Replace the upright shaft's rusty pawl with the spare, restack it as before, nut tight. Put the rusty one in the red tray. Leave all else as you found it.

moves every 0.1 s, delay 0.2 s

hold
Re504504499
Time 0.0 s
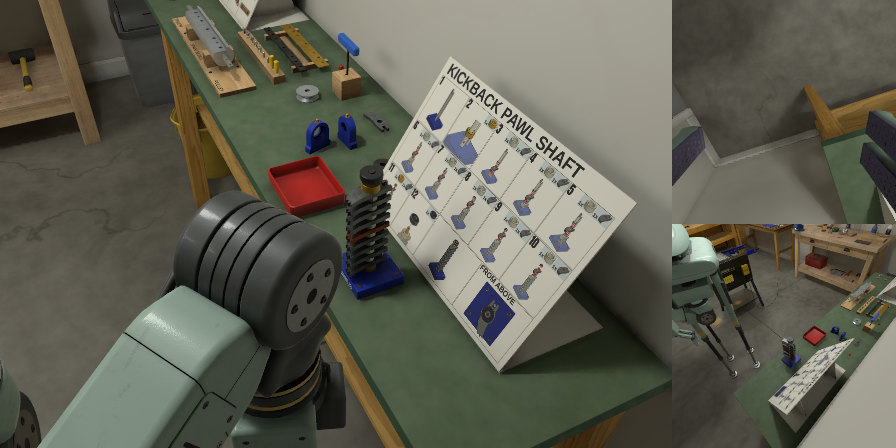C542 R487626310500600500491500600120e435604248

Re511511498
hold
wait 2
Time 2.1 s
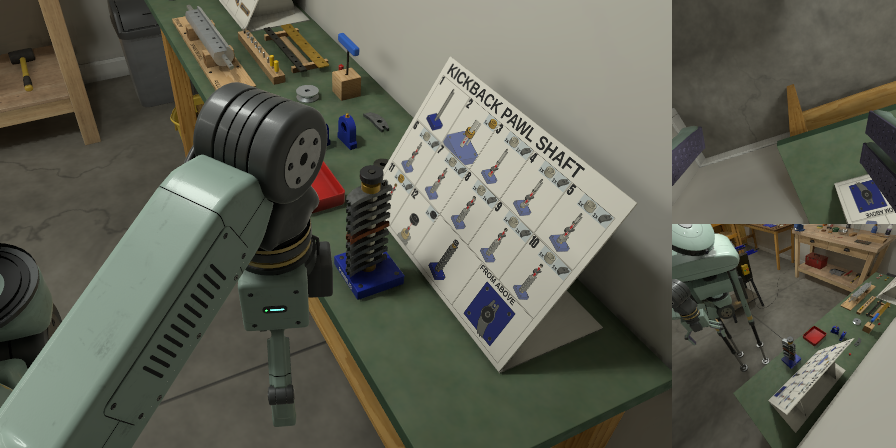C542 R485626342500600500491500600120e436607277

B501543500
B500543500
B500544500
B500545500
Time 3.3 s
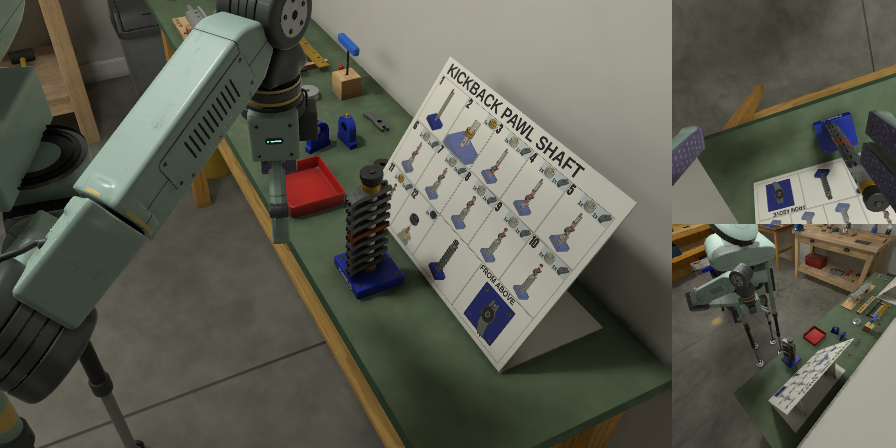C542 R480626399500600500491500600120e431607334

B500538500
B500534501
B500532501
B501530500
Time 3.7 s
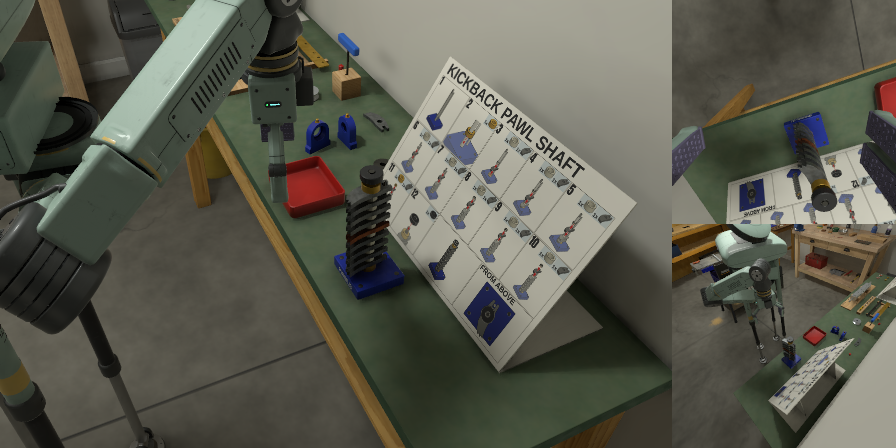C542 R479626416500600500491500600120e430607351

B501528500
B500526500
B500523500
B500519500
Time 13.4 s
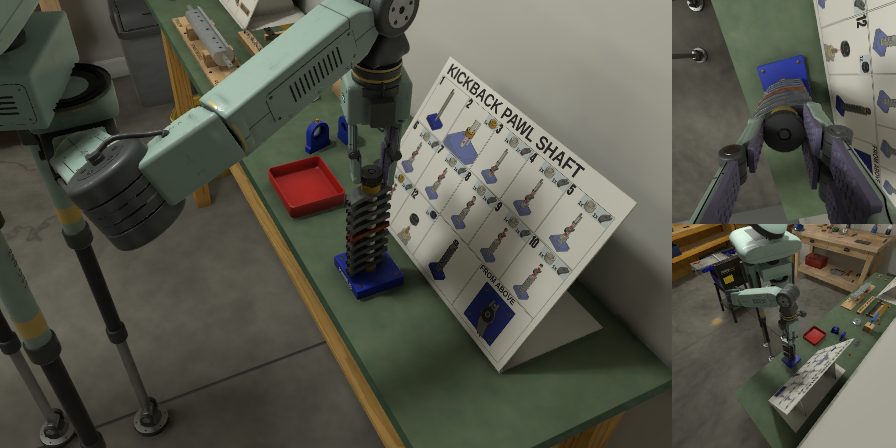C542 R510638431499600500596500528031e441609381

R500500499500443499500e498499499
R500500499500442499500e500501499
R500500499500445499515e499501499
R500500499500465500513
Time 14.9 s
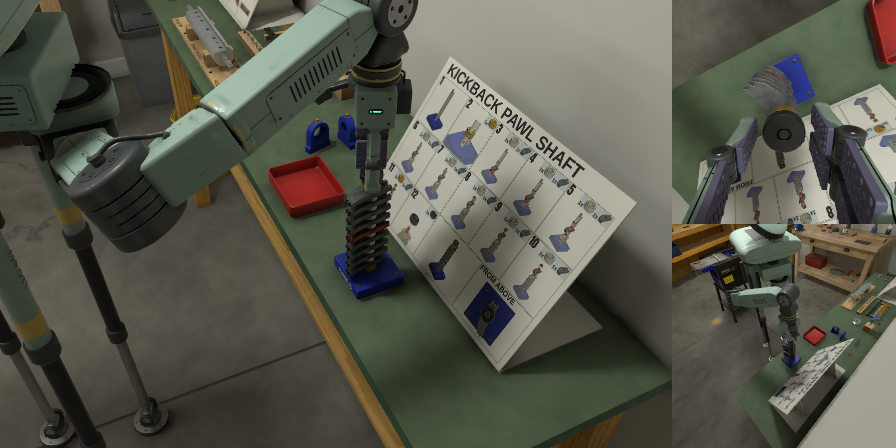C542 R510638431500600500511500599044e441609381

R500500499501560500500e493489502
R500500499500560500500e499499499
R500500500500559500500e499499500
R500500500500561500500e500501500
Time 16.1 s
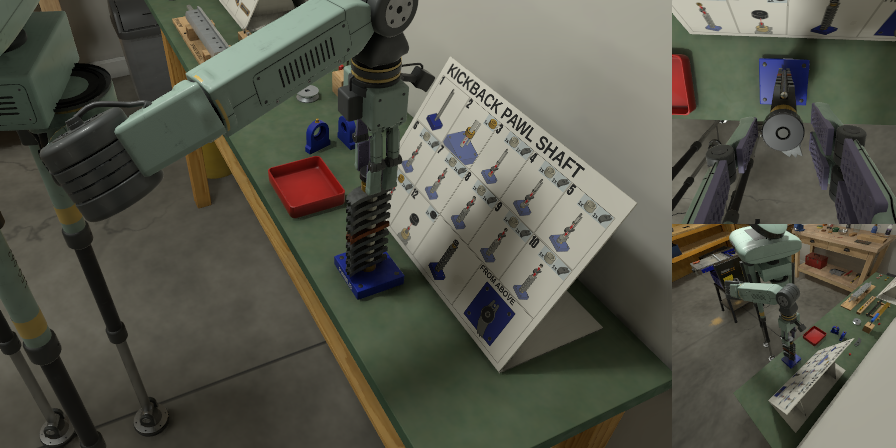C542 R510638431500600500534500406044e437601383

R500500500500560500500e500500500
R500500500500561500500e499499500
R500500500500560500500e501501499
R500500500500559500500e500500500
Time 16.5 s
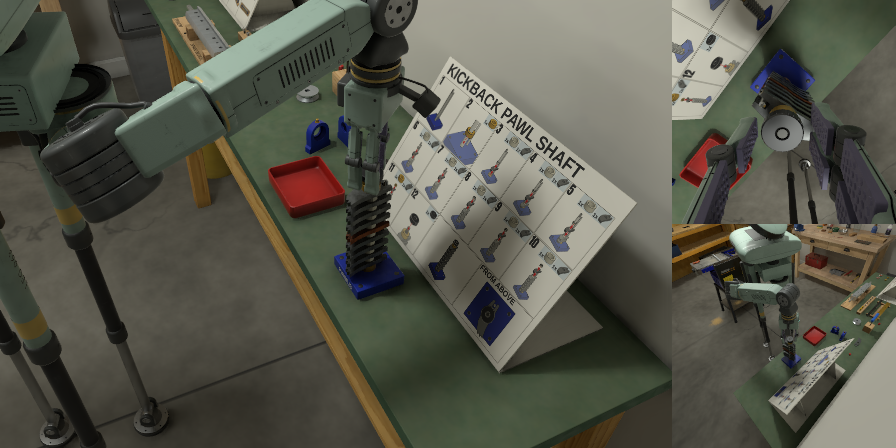C542 R510638431500600500448500415044e437601383

R501500500500559500500e499498501
R500500500500556500483e498497501
R500500500501537500500
R500500500500512500500
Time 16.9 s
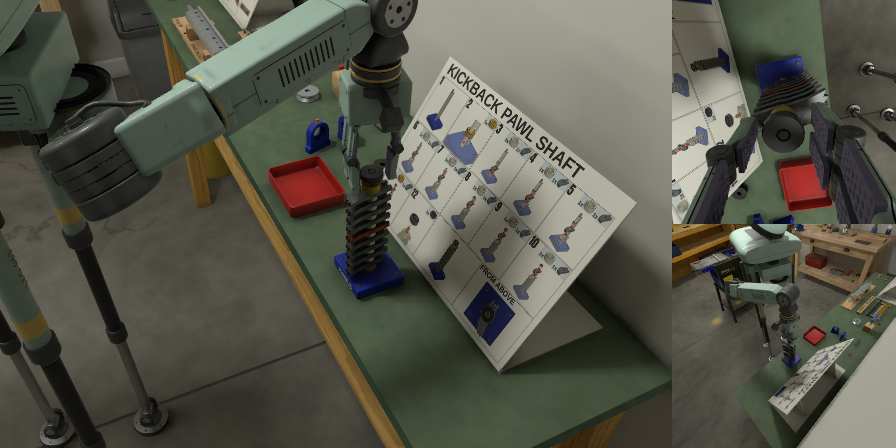C542 R510638431500600500401500487044e436601383

R500500500500479500500
R500500500500454500500e511521494
R500500500500443500500
R500500500500440500500
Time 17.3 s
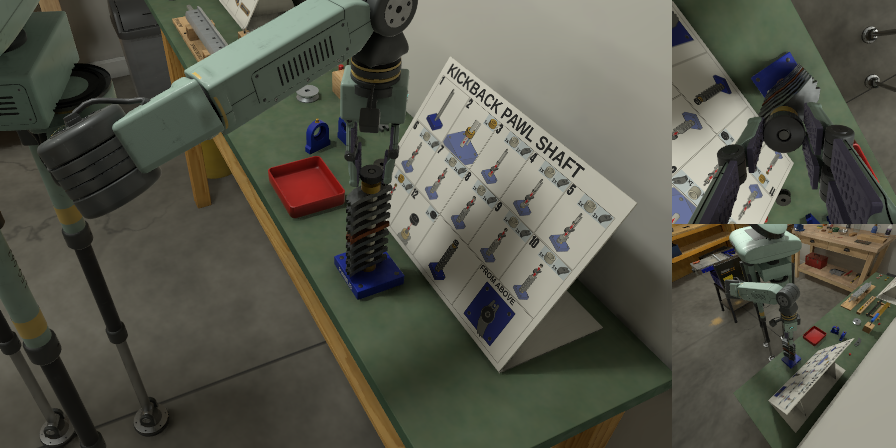C542 R510638431500600500400500506032e437601383

R499500500500440500500e505509498
R499500500500439500500e501503499
R499500500500439500500e500499500
R499500500500441500500e500502499
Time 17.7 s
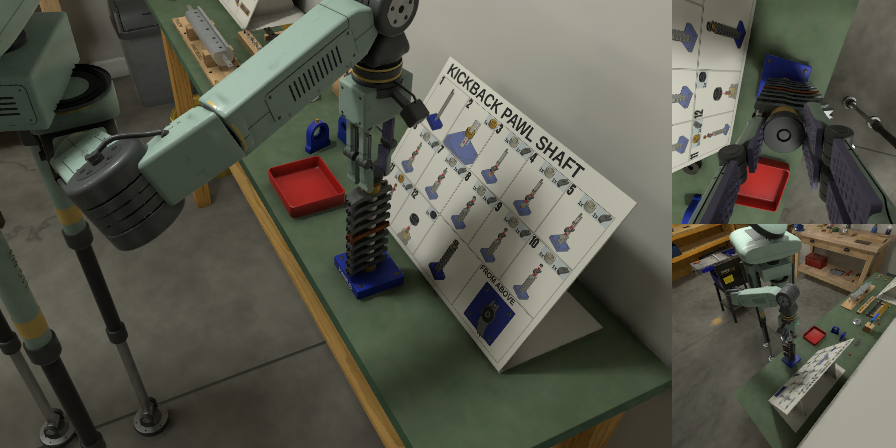C542 R510638431500600500431500428032e441609381

R499500500500440500500e499501499
R499500499500441500500e498499500
R499500499500440500500e499501499
R499500499500440500500e498498500
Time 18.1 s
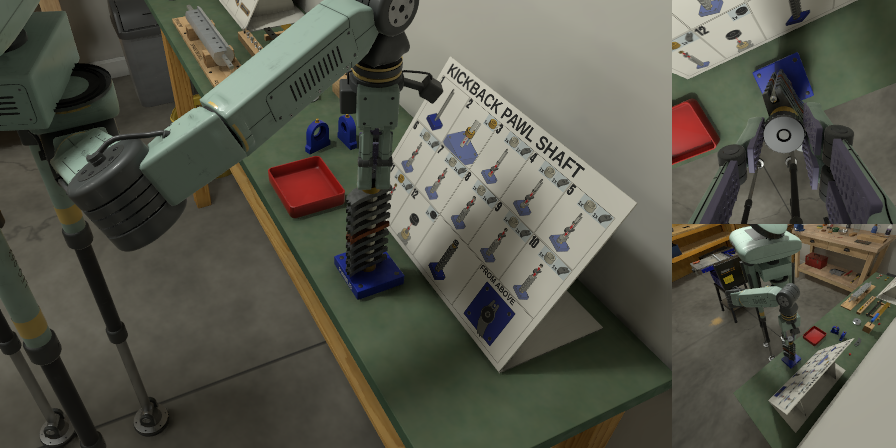C542 R510638431500600500514500401032e442609381

R499500499500439500500e499500499
R499500498500440500500e499499500
R499500498499440500500e499499500
R499500498499441499500e500500500
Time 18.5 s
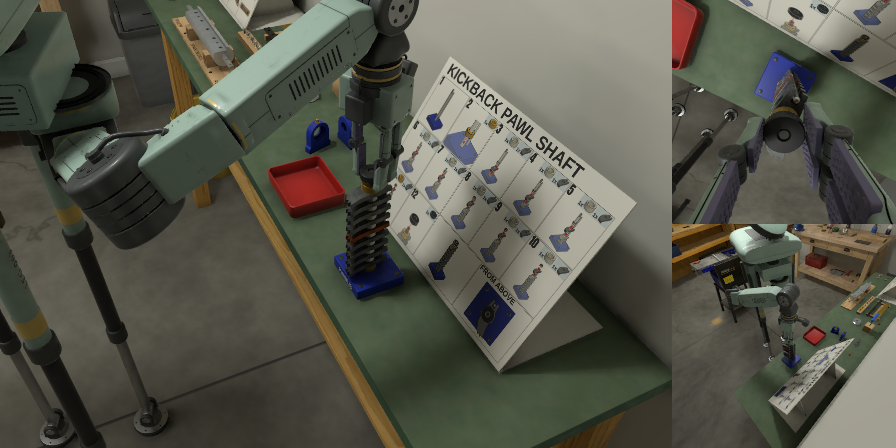C542 R510638431500600501586500448032e441609381

R500500498500440500500e500501499
R500500498500439500500e500501499
R500500498500441499500e498498500
R500500498500441499500e500501500
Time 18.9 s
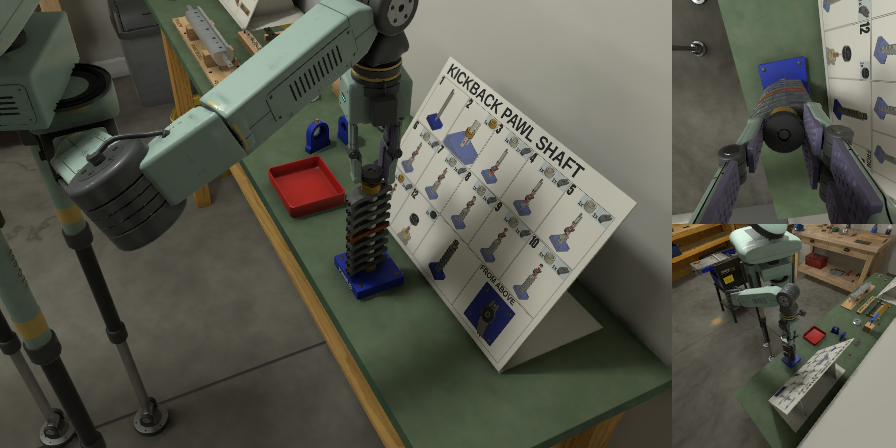C542 R510638431500600500594500535032e442610381

R501500498500441499500e498498500
R501500498500444499515
R501500499500463499512e502505499
R501500499500484499500
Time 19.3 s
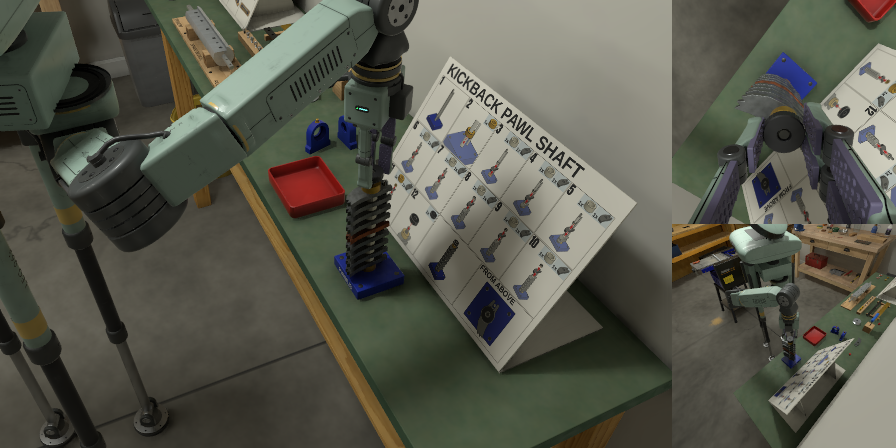C542 R510638431499600500532500595032e442609381

hold
hold
hold
hold
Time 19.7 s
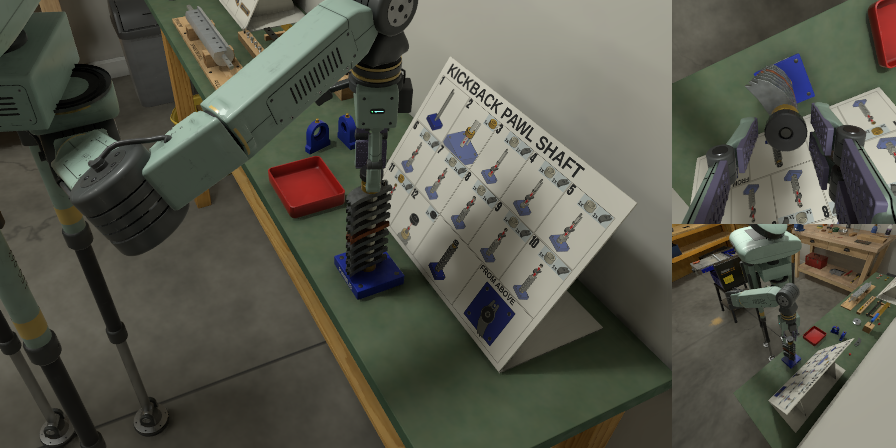C542 R510638431500600500498500600044e442611381

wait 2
R500500500500525500500
R500500500500550501500
R500500500500558500500
R500500500500558500500e487477505
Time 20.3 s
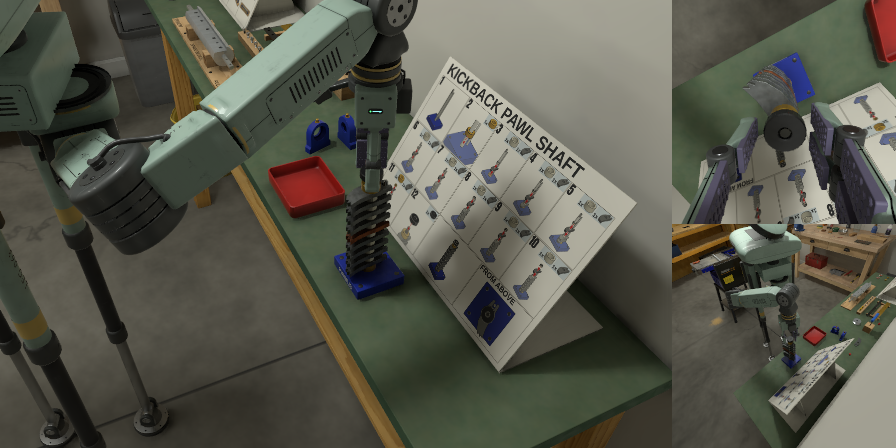C542 R510638431500600500513500599044e441610381

R499500500501559500500e491485503
R500499500501561500500e495492502
R500500500500560500500e499499500
R500500500500560500500e501502499
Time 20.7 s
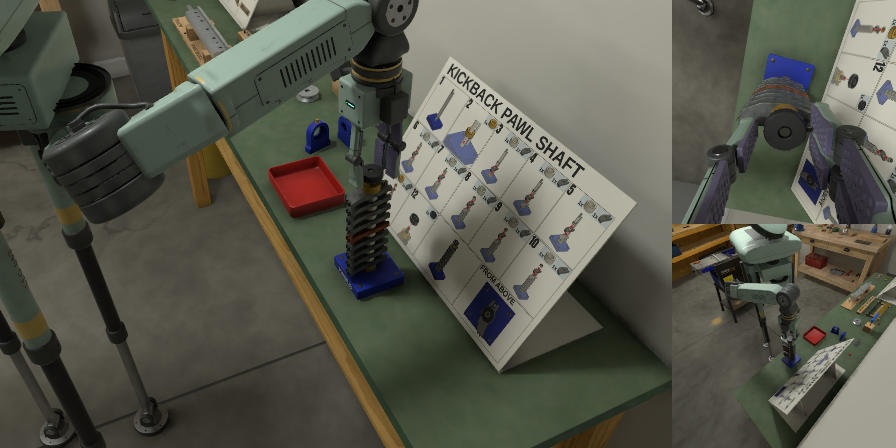C542 R510638431500600500584500554044e437601383

R500500500500559500500e499500500
R500500500500560500500e500501500
R500500500500561500500e498497501
R500500500500560500500e499498500
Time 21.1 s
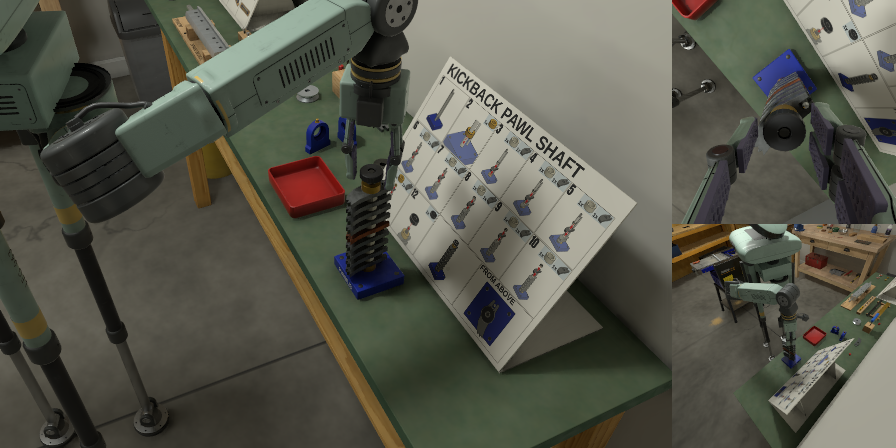C542 R510638431500600500595500468044e437601383

R500500500500559500500e501503499
R500500500500560500500e500500500
R500500500500560500500e500500500
R500499500500560500500e501502499
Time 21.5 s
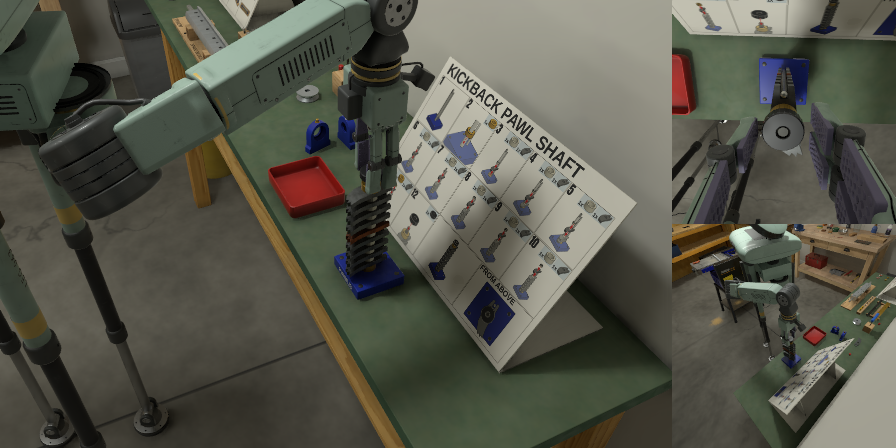C542 R510638431500600500534500406044e437601383

R500500500501559500500e500501500
R501500500500560500500e500501500
R500500500500560500500e500500500
R500500500500560500500e499498500
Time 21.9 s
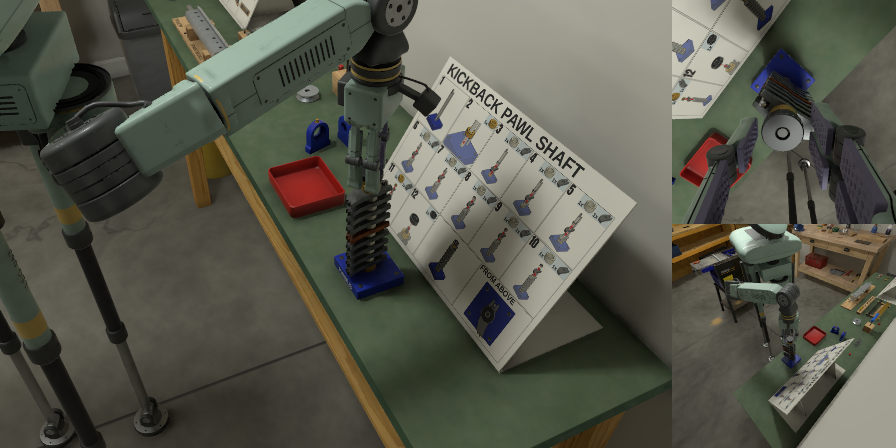C542 R510638431500600500448500414044e436601383

R500500500500560500500e500499500
R500500500500556500484e499497501
R500500500500536500500
R500500500500512500500
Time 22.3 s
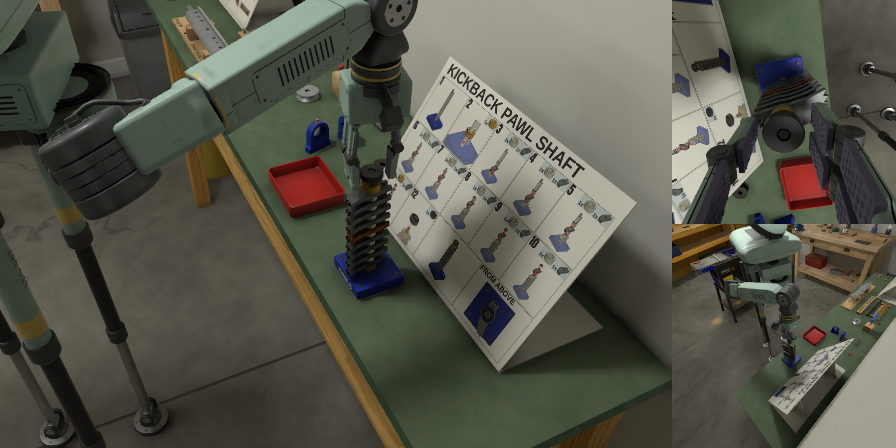C542 R510638431500600500401500488044e436601383

R500500500500480500500
R500500500500454500500
R500500500500442500500
R500500500500440500495
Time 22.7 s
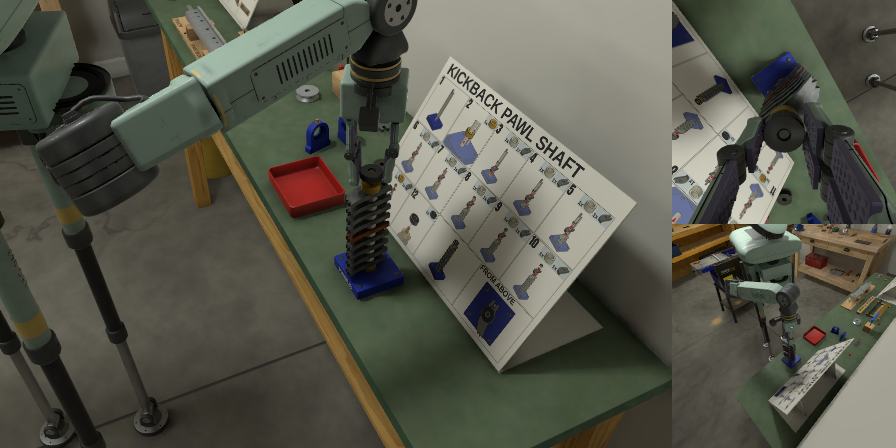C542 R510638431500600500400500507033e436600383

R500500500500440500500e508514498
R499500500500439500500e506510499
R499500500500440500500e501503499
R499500500500440500500e501502499
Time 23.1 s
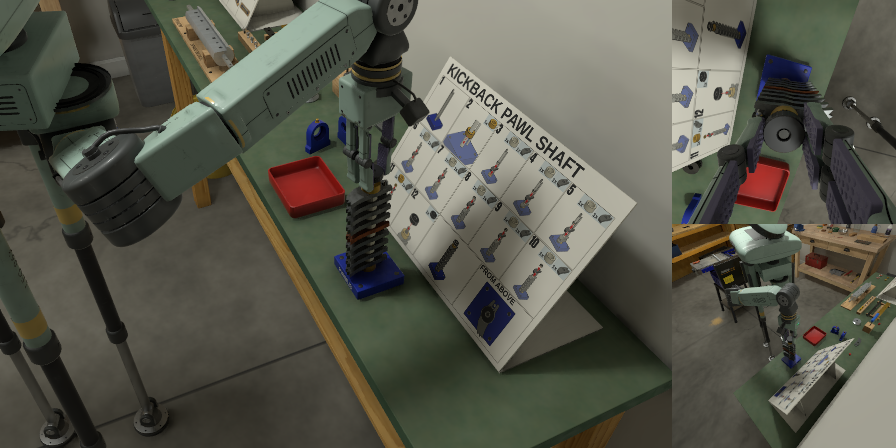C542 R510638431500600500431500428032e441608381

R499500500500440500500e499498500
R499500499500440500500e499499500
R499500499500440500500e499500500
R499500499499439500500e498498500
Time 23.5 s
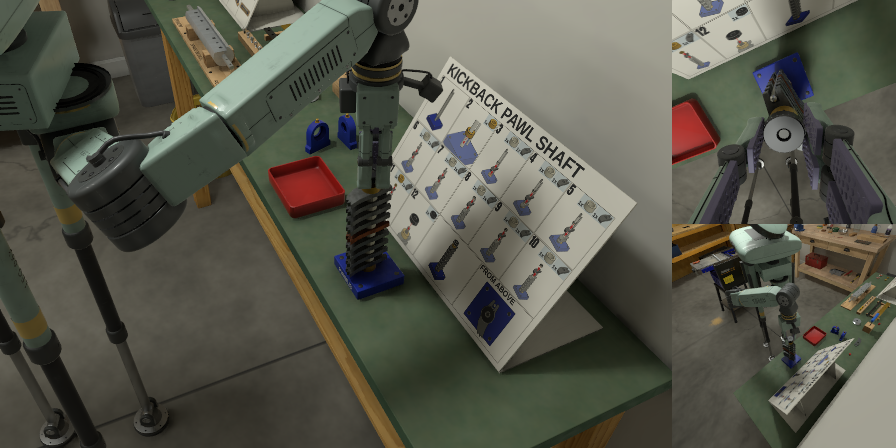C542 R510638431500600500513500401032e441609381

R499500499499441500500e500500500
R499500499500440500500e498498500
R499500498500440500500e500502499
R499500498499439500500e500500500
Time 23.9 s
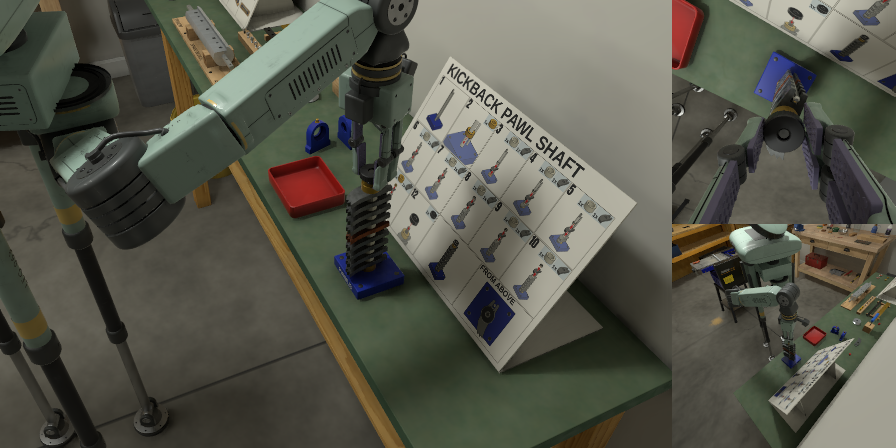C542 R510638431500600500586500448032e441609381

R500500498499441500500e500501500
R500500498500440499500e498498500
R500500498500440499500e498498499
R500500498499440499500e499500499
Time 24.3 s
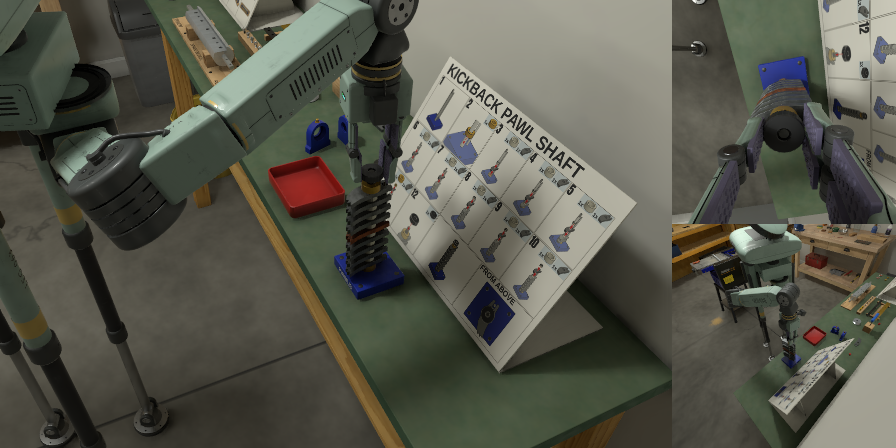C542 R510638431500600500594500535032e442610381

R500500499499441499500e498498500
R501500499500443499515e499500500
R501500499500462500512
R500500499500484500500
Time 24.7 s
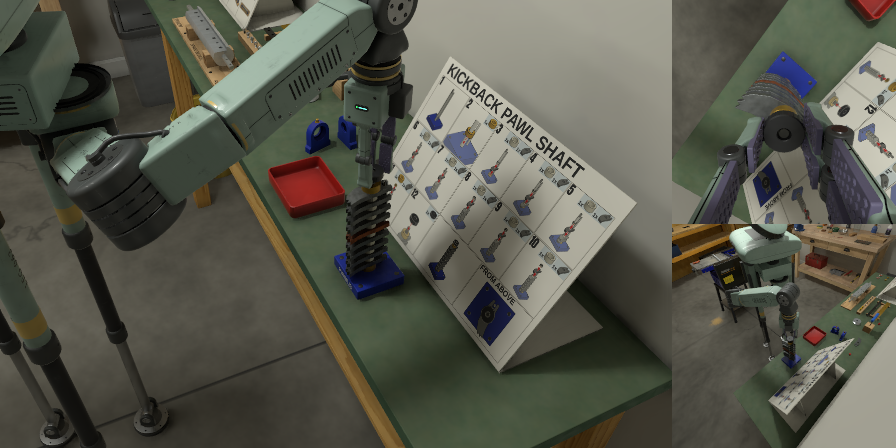C542 R510638431500600500532500595032e441609381

hold
hold
hold
hold
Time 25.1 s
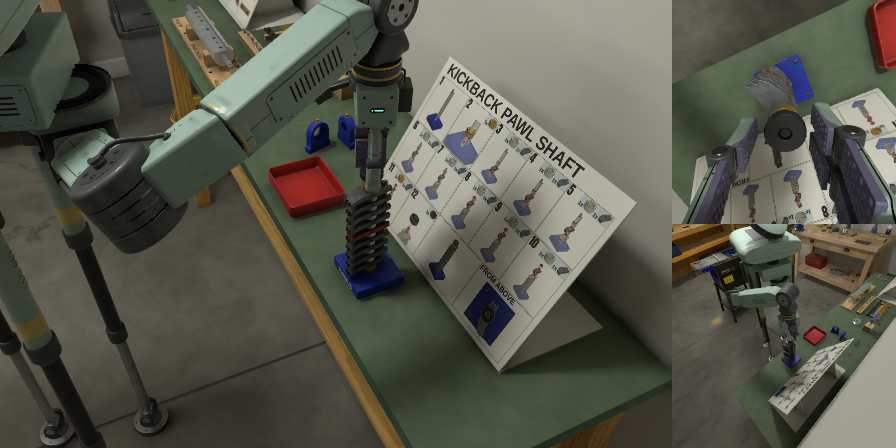C542 R510638431500600500498500600044e442610381

hold
R500500500500525500500
R500500500500550500500
R500500500500560500500e487476505
R500500500500559500500
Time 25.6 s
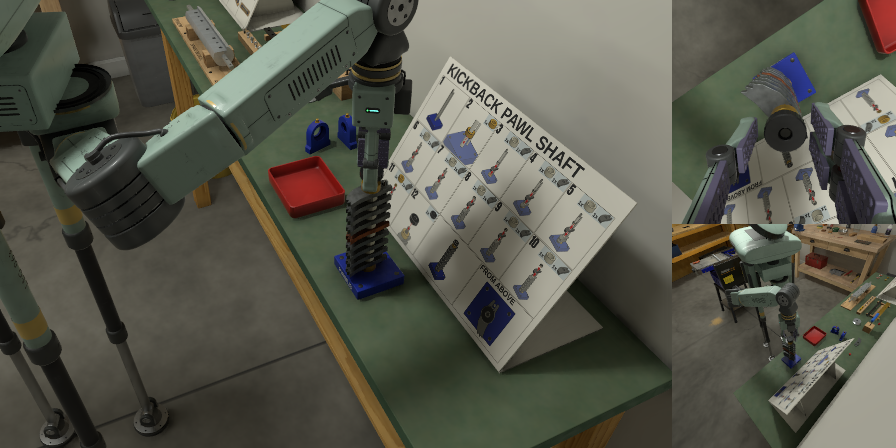C542 R510638431500600500523500597044e441609381

R500500500500559500500e494489503
R500500500500559500500e498497501
R501500500501559500500e499499500
R500500500501561500500e501503499
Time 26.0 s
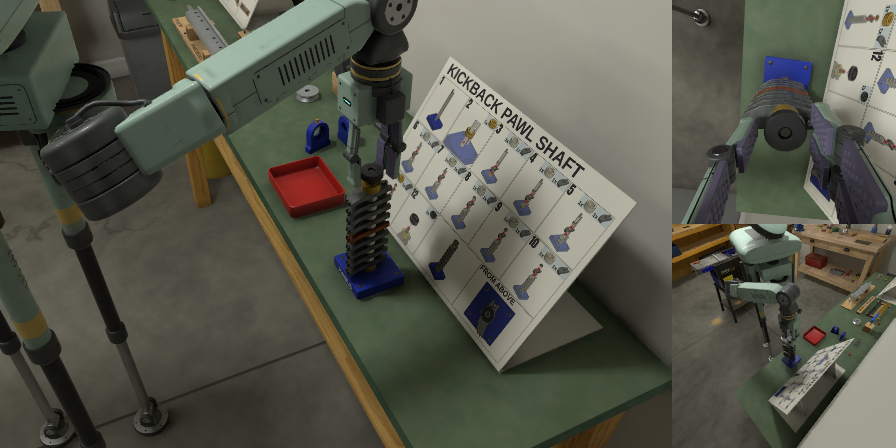C542 R510638431500600500590500544044e437601383

R500500500500559500500e499500500
R500500500500560500500e500499500
R500499500500560500500e501502499
R500500500500560500500e499499500
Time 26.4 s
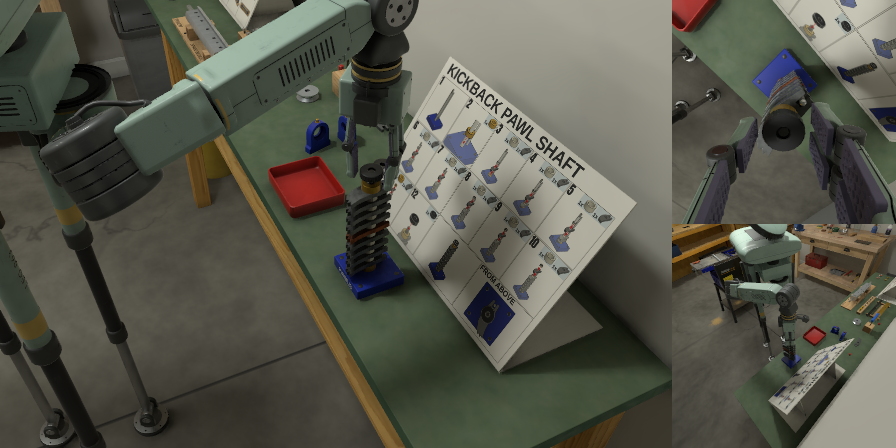C542 R510638431500600500590500457044e437601383

R500501500500559500500e500500500
R500500500500559500500e501503499
R500500500500559500500e499499500
R500500500500559500500e500499500
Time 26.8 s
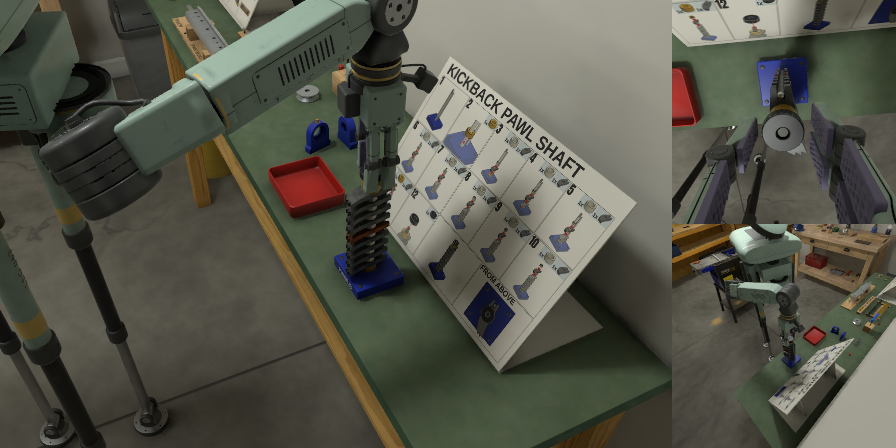C542 R510638431500600500523500403044e436601383

R500500500500561500500e501501500
R500500500501561500500e500500500
R500500500501559500500e500500500
R500500500500560500500e500500500
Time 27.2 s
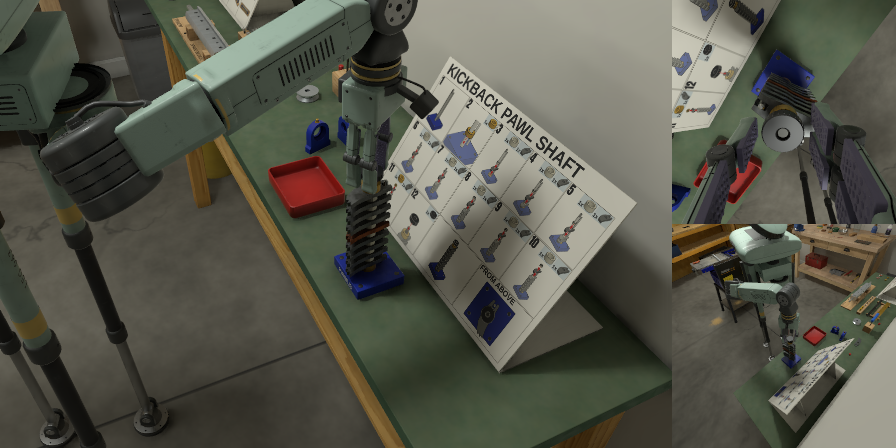C542 R510638431500600500439500421044e437601383

R500500500500559501500e501500501
R500500500500557501484e497493503
R500500500500537500500e497495502
R499499500500512500500e501503499
